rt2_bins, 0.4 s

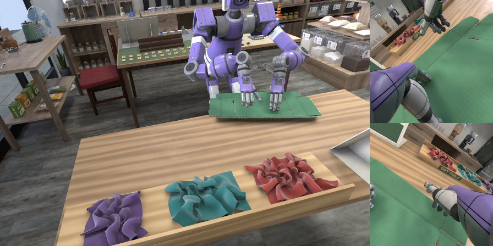R 565 -81 63, 1 0 -100, 97 -22 1, 0, tips 64 96 80, 23 80 105, 5 84 111, -13 79 106. L 530 80 16, 1 -1 -100, -89 46 -1, 96, tips 15 13 123, 21 -104 125, 4 -108 125, -13 -107 122. Base. Camera 1518 -514 658, -82 9 -57, 16 98 -7

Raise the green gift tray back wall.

0 111 129 101 129 129 123 255 128 128 128 128 128 128 128 128 128 128 128 128 128 128 128 128 128 128 0 128 128 128 128 128 128 129 129 128 128 128 128 128 128 128
